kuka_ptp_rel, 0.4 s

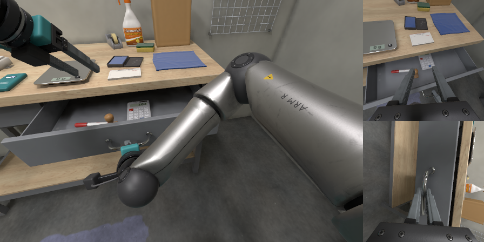R joints 91 8 -121 122 -164 87 38, 416 74 48, 84 22 -50, 52 -2 86, 11. L joints 73 42 -38 111 -114 96 44, 499 134 266, 62 -26 -74, -22 -96 16, 47. Torso joints 84. Camera 92 -19 415, 73 -17 -66, -23 -97 0

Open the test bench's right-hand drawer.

R: PTP_REL {A1 -1.69, A2 -3.20, A3 -0.64, A4 5.17, A5 -0.14, A6 8.18, A7 3.28}
R: GRIP(0.0)
L: PTP_REL {A1 3.95, A2 -14.18, A3 -12.83, A4 -15.88, A5 -13.83, A6 -0.11, A7 2.16}
SET_torso({t1 1.7})
